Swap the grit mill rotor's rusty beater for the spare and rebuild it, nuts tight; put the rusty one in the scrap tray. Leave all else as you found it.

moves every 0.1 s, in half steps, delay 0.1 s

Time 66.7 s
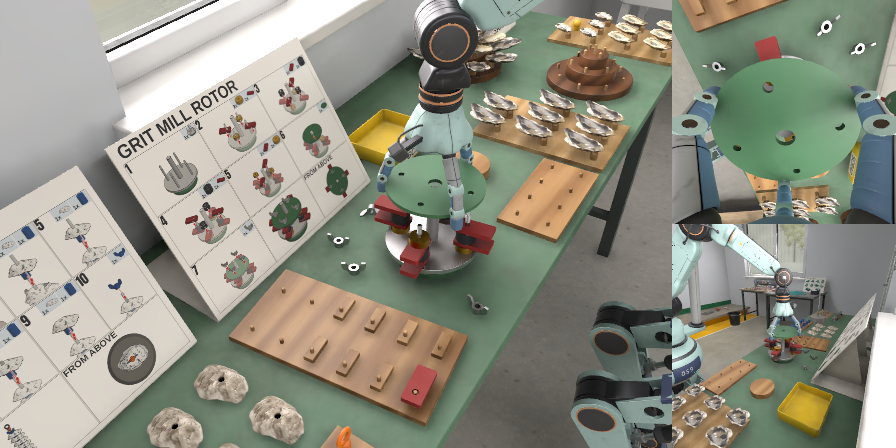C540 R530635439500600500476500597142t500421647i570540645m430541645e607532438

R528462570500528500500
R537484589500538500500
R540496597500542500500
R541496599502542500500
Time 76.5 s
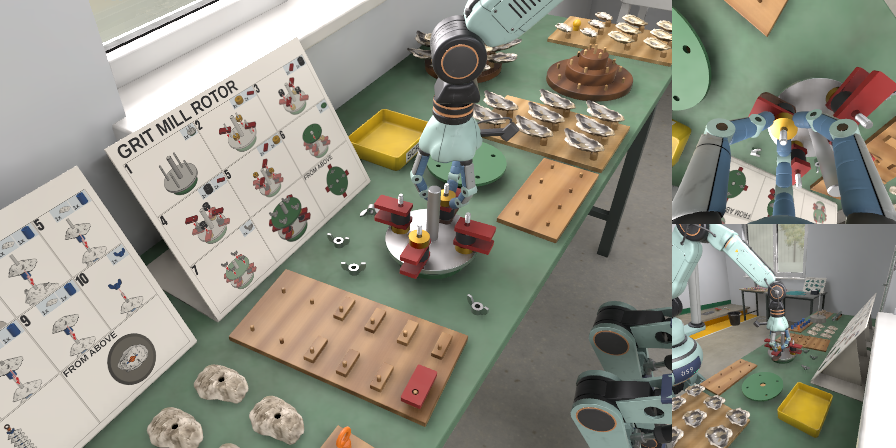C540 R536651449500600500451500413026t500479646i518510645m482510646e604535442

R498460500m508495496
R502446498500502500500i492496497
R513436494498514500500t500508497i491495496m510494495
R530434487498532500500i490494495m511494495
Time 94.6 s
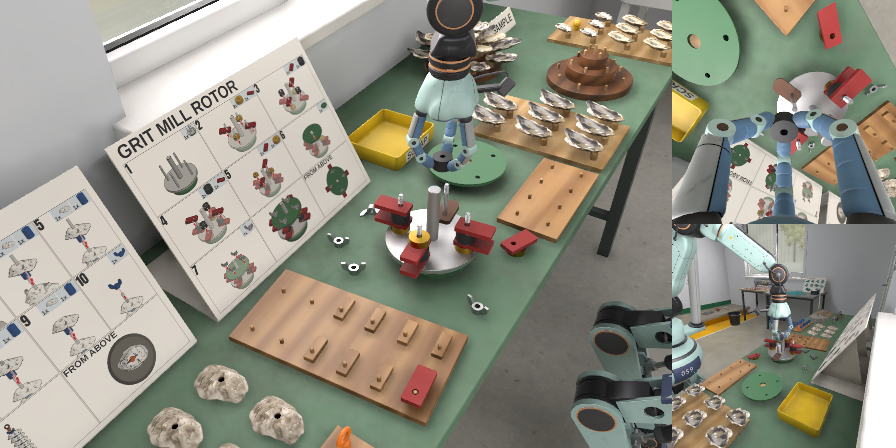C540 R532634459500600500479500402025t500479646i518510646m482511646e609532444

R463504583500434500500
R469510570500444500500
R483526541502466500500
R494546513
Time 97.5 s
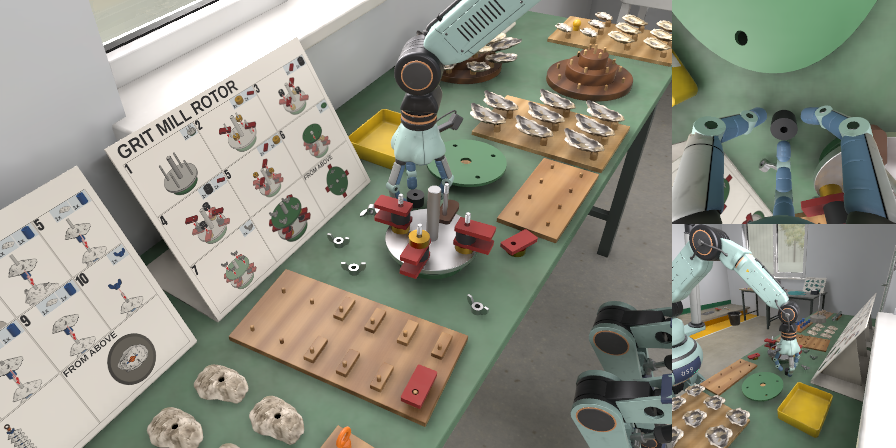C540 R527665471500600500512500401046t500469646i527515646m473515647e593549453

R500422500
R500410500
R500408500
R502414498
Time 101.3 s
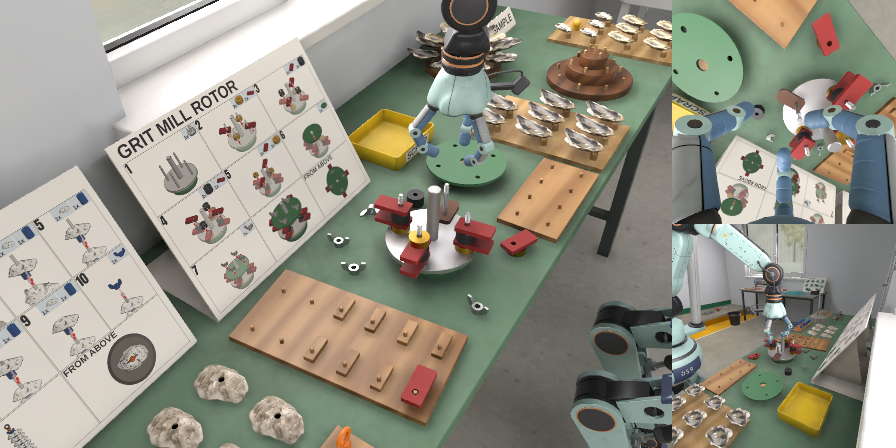C540 R540636455500600500452500412056t500459642i529517635m471517634e613529443

Rt500509493i499499499m501499499
Rt500505500i496498498m504497498
Rt500498503i500500499m500500499
Rt500500499m500500499
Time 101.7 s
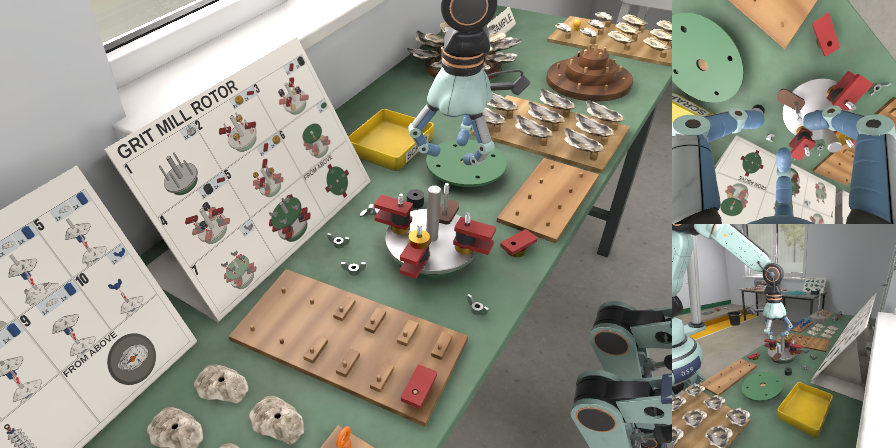C540 R540636455500600500452500412046t500467638i526515632m474515632e613529443

R500510500t500501496i499500500m501500500
R502528500t500504496i495497498m504498498
R502548500t500501497i500500501m499501501
R500564500m498501501
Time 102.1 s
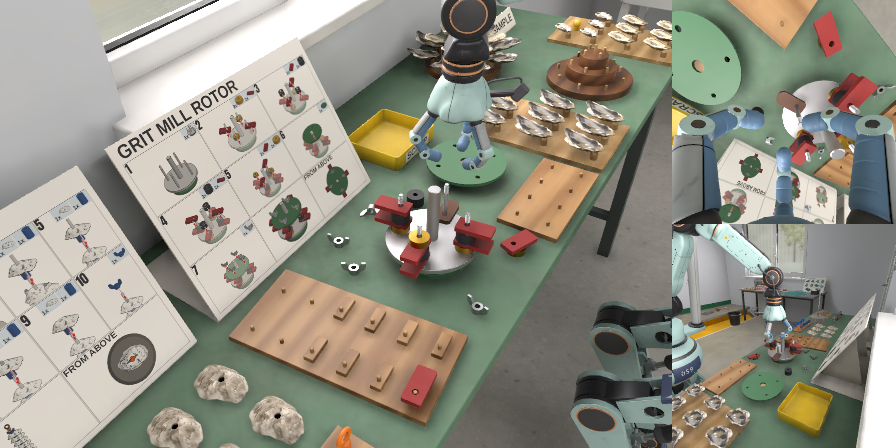C540 R540642455500600500452500412042t500469635i524514631m476514631e611530443

R500574500t500500498i503502501
R500578500
R500570500
R500554498
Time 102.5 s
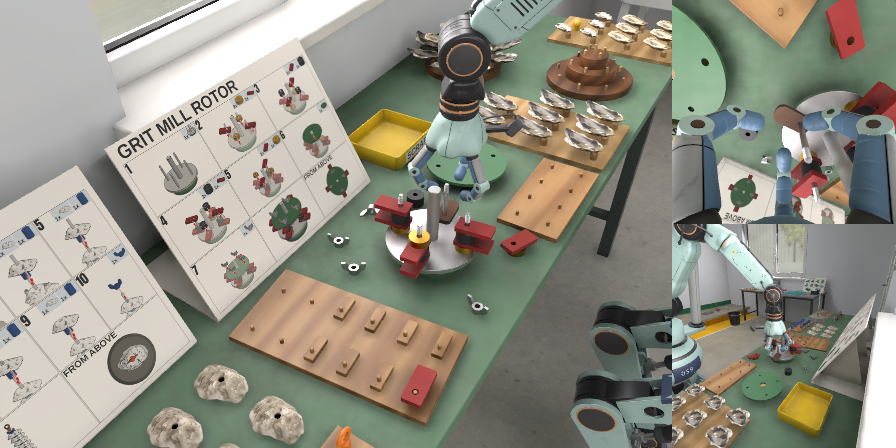C540 R540658455500600500452500412047t500469633i527516632m473516633e603536445

R500542498
R500530500
R500518500
R500508500
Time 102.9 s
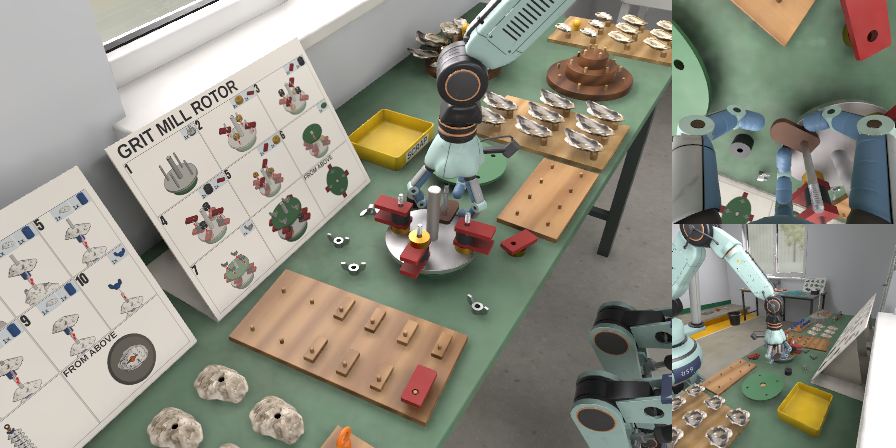C540 R540665455500600500452500412046t500469633i527516632m473515632e600539446

hold
hold
Rt500511500i490494501m510494501
hold
Rt500512500i490494500m510494500
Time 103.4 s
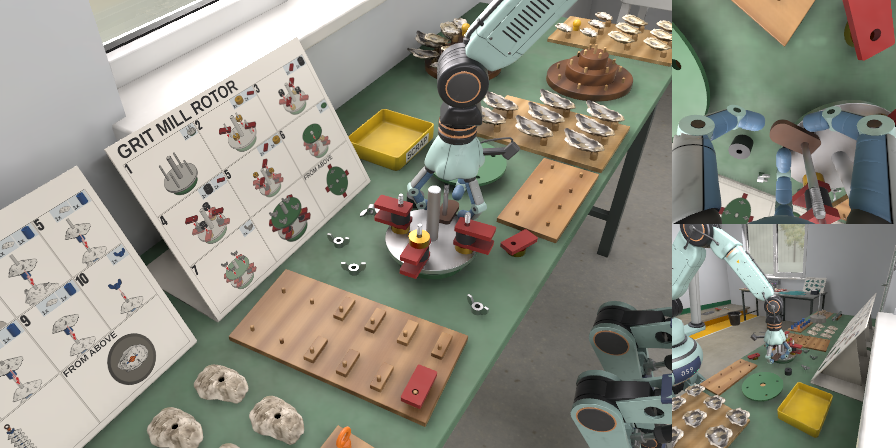C540 R540664455500600500452500412033t500476633i521512633m479512633e600539446

Rt500510500i493496500m505497500
Rt500499499i497498498m504498498
Rt500501496i491495494m509496494
R500506500t500504494i487492491m514493491
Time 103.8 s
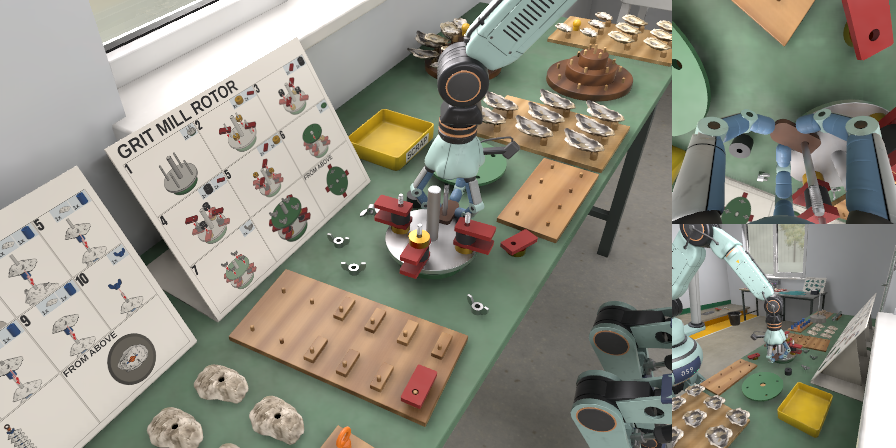C540 R540664455499600500452500412029t500479634i520512633m479511634e600539446

Rt500507495i486493491m514493491
Ri486495492m514494492
Rm514495492
Rt500505497i488497494
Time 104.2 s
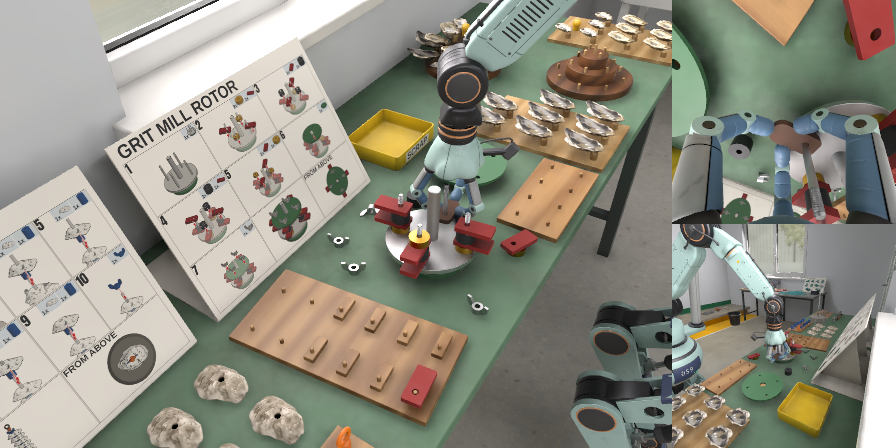C540 R540665455499600500452500412027t500480631i519509631m480510632e600539446

hold
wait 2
R500494500
R500480500
R500460498
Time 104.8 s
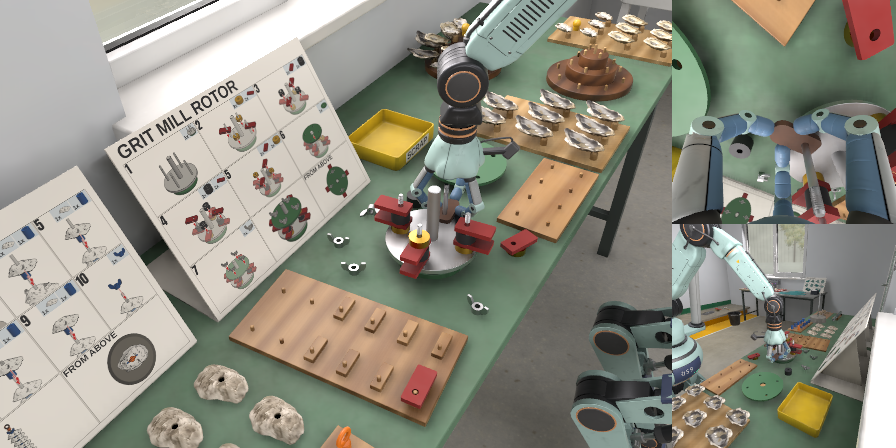C540 R540662455500600500452500412026t500480631i519509631m480510632e600539445

R500440498
R500430500i487497494m515495491
R500426500
R498426502
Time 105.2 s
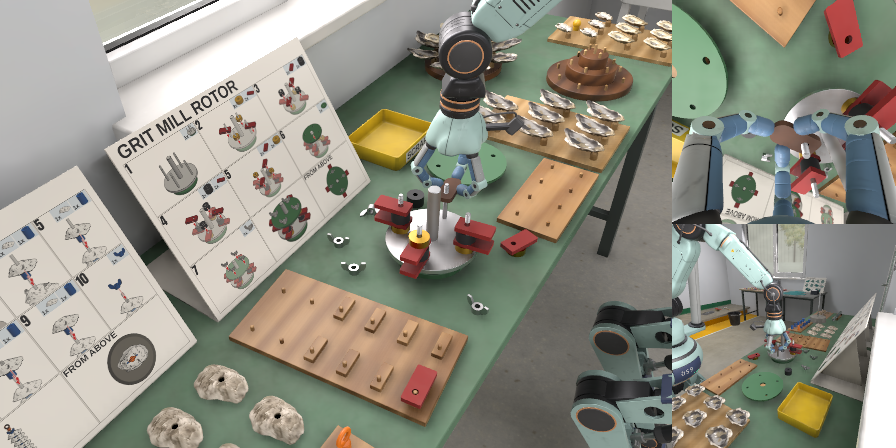C540 R540647455500600501452500412026t500480631i519510631m480509632e607533444

R497420507t500504498m515496491
R490434528500496498500
R478460562500488498500
R470488586498484500500
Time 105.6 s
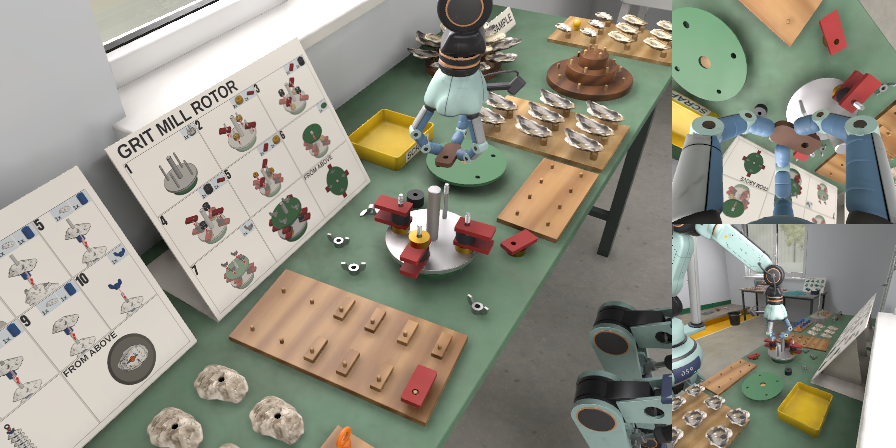C540 R537635461500600500455500411026t500480631i519510631m480510632e611530445

R467510593500484500500
R465522593502484500500
R464532591500484500500m516496490
R466536589500484500500t500504499
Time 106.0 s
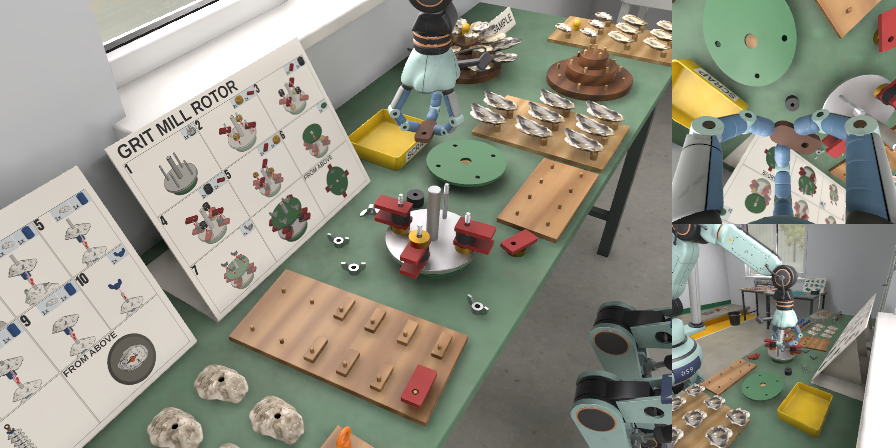C540 R529641484501600499468499405026t500480631i519510631m480510632e603539454

R466534591502484502500
R466534591502484502500
R466536591500484502500
R466536591500484502500
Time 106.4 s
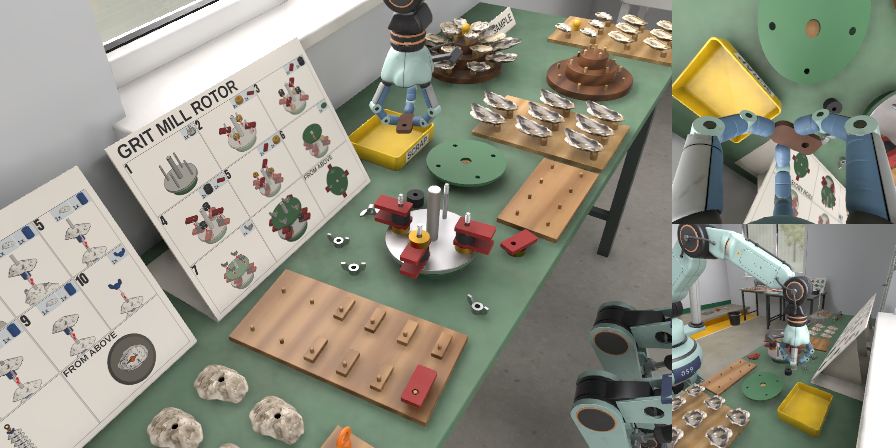C540 R522648504501600499480499402026t500480631i519510631m480510632e594553464

R467536593502484502500t500503498
R469538582502486502500m517496489
R473546571502488502500i487497493
R482548550502492502500t500503499
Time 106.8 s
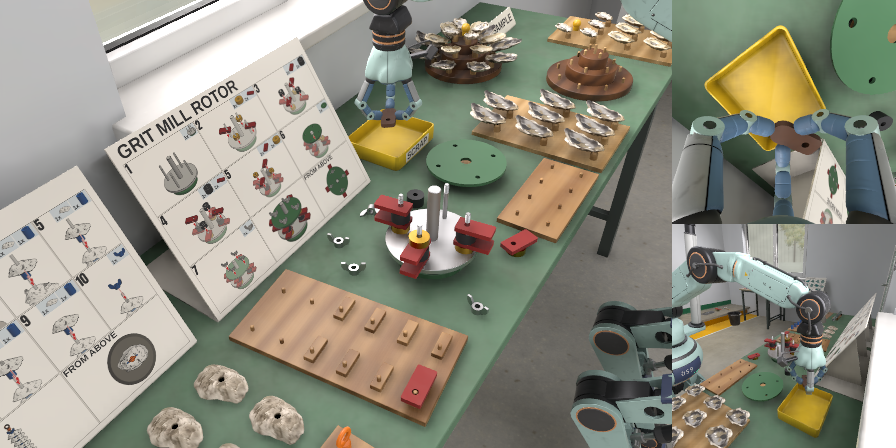C540 R516657521500600500490500401026t500480631i519510631m480510632e588572474

R490540524
R495526507500498500500i486498494
hold
hold
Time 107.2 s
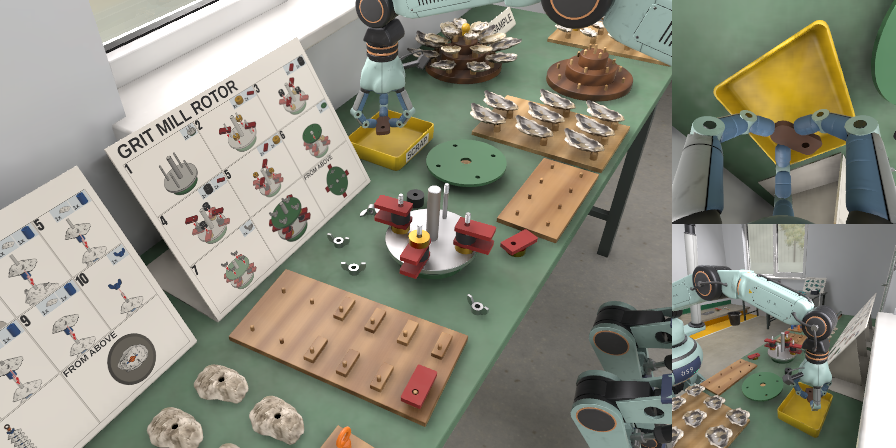C540 R515662522501600500491500400026t500480631i519510631m480510632e586580477

R500498500502500502500
Rt500502499
hold
hold
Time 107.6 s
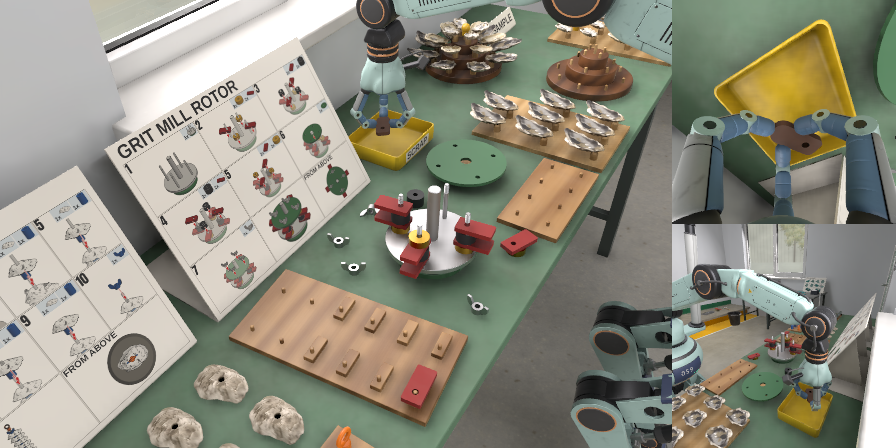C540 R515662522500600501491501400026t500480631i519510631m480510632e586579476

R502514498498502500500
R504530497
R504540499500502500500
R502542500
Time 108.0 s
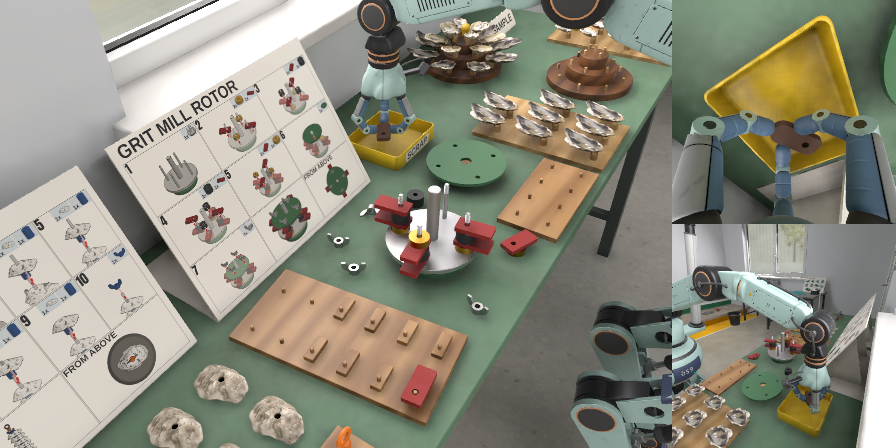C540 R515667522500600500490500401026t500480631i519510631m480510632e586580477

R500534500
R500524500
R500512500
hold
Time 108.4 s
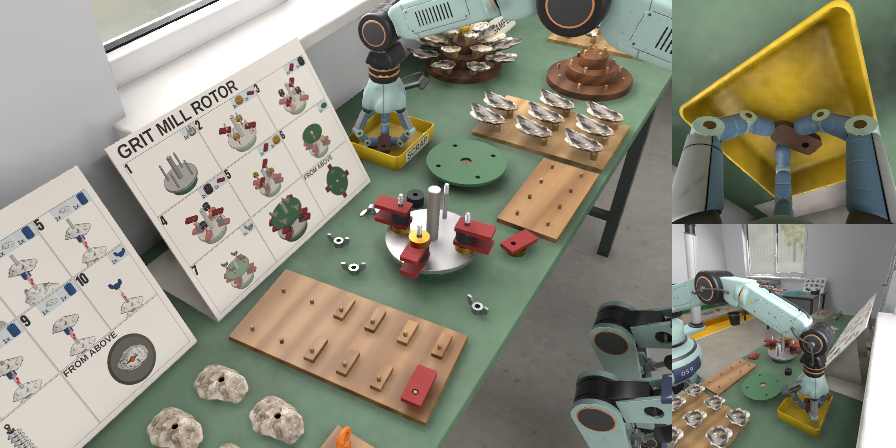C540 R516672522500600500490500401026t500480631i519510631m480510632e585583477

hold
Rt500501500i490497496m512496492
Ri496499499m505499498
Rt500499500i501500500m499501500
Rt500497500i502502500m497502500
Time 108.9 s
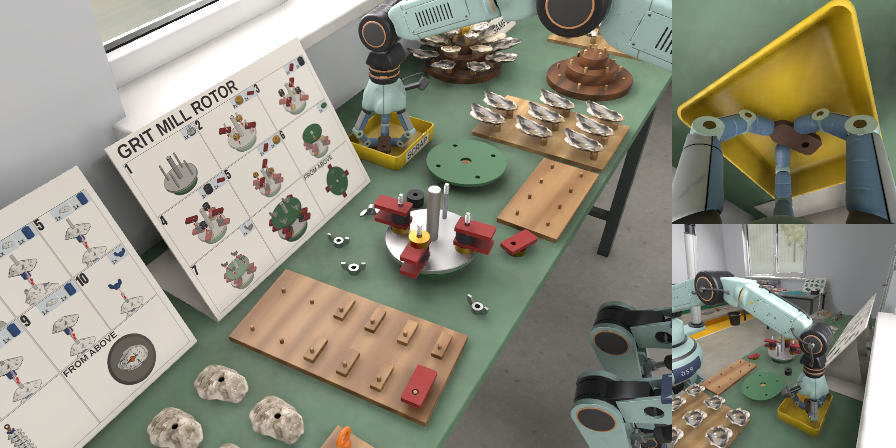C540 R515672522500600500490500401029t500479632i520510632m479510633e585583477

Rt500495500i504503499m496503500
Rt500493500i504504500m495504500
Ri504504500
Ri502502500m498502500
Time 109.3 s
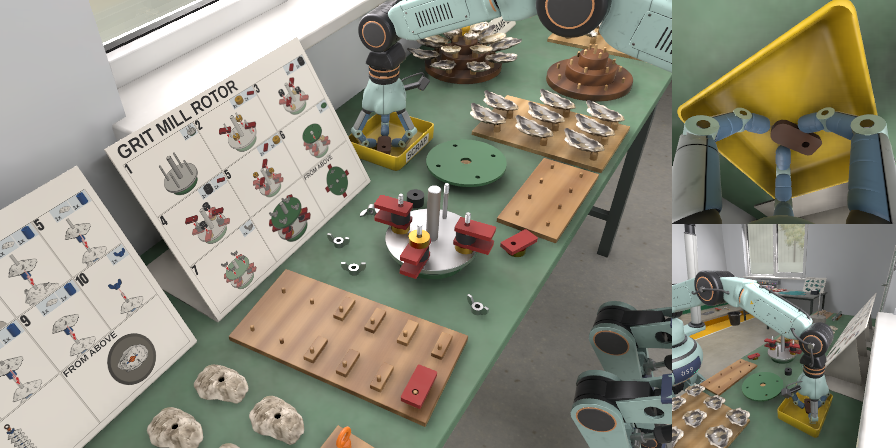C540 R515672522500600500490500401040t500473632i524513632m475514632e585583477

Ri501501500m500501500
Rt500500501i500500501
R500498500
R500484500
R500468500
R500456500
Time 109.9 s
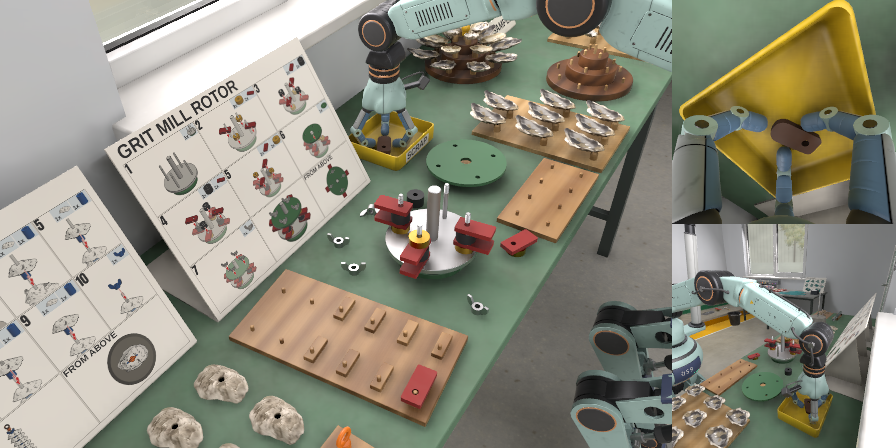C540 R515669522500600500490500401041t500472633i525514633m475515632e585581477

R500448500
R500434500
R501428496
R506426477
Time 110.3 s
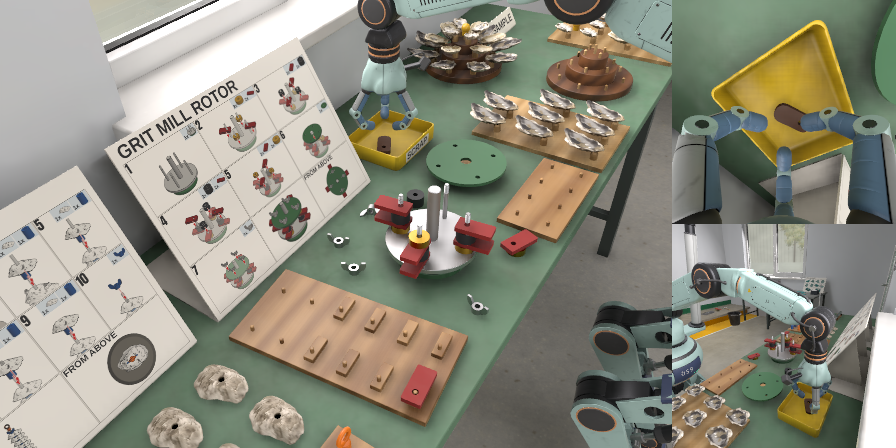C540 R515656522500600500490500401041t500472633i525514633m475515632e587575476

R510434452
R514450427
R516470412
R517476406
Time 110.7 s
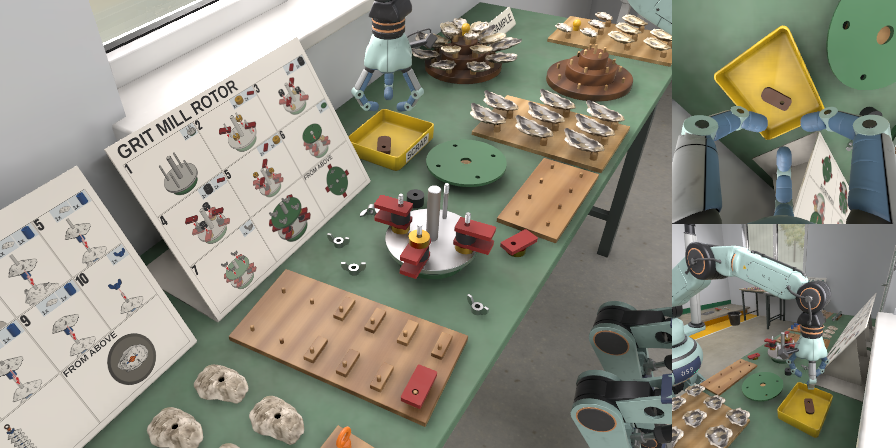C540 R518645508499600501490500401041t500472633i525514633m475515632e592558467

R516476402
R515476404
R509476407
R500474405
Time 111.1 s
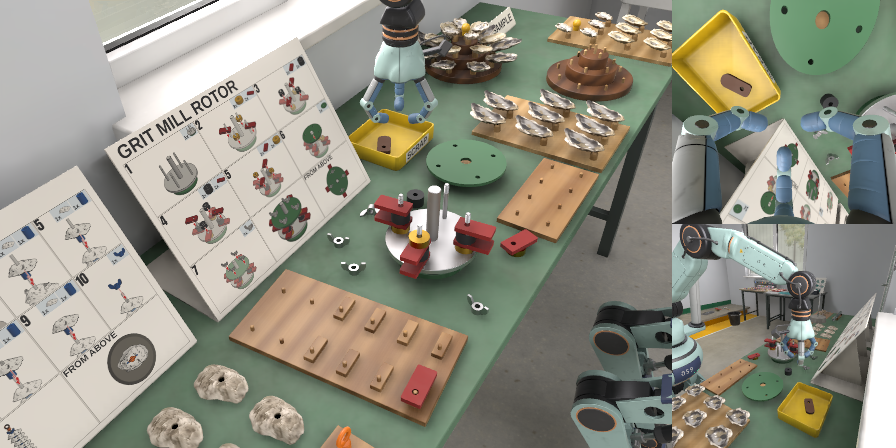C540 R521640489499600501490501401041t500472633i525514633m475515632e597546456

R492476400
R486480401
R482484404
R483486412
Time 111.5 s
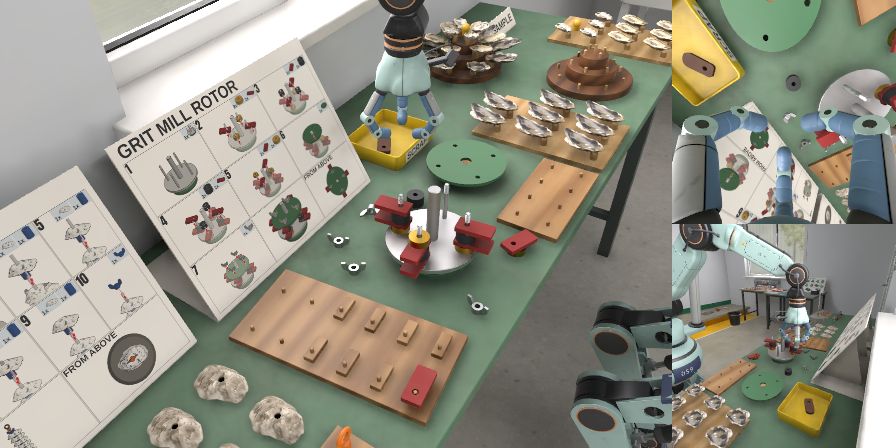C540 R518635466500600501490501401041t500472633i525514633m475515632e598541447

R485490423
R489494443
R490498463
R495500483
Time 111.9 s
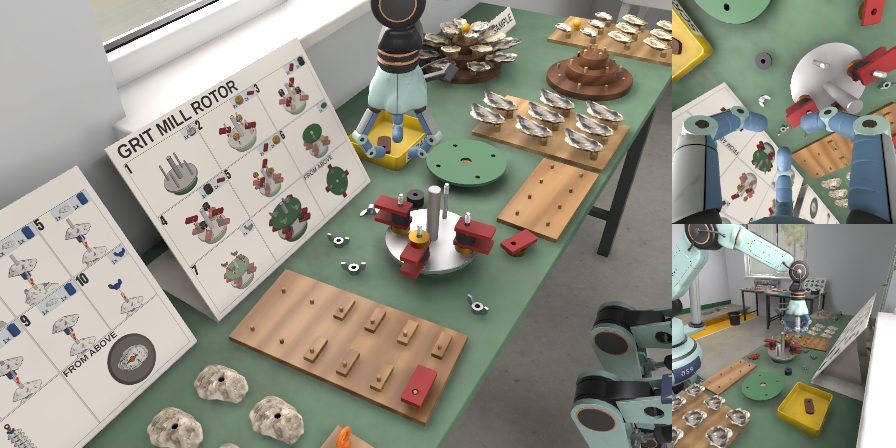C540 R516633453500600501490501401041t500472633i525514633m475515632e597541443

hold
hold
hold
Rt500496502i503502502m497501503
